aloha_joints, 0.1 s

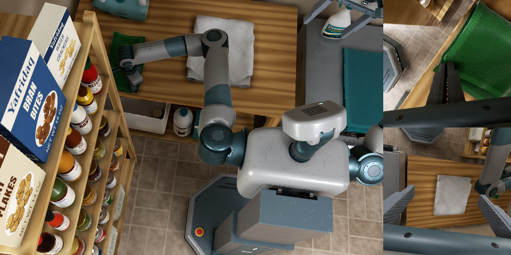R joints 125 26 -68 94 -49 103 -94, 439 -44 1455, 0 31 -95, 0 95 31, 128. L joints 80 1 101 104 103 82 27, 431 604 879, 0 0 -100, 72 69 0, 3. Torso joints 755. Camera -327 325 2403, 37 0 -93, 12 -99 5
[1.399, 0.010, 1.759, 1.823, 1.793, 1.439, 0.470, 0.02, 2.190, 0.456, -1.179, 1.634, -0.847, 1.793, -1.639, 1.00, 0.755]

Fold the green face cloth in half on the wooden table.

[1.398, 0.012, 1.760, 1.820, 1.793, 1.439, 0.471, 0.04, 2.190, 0.455, -1.180, 1.633, -0.847, 1.793, -1.639, 1.00, 0.755]
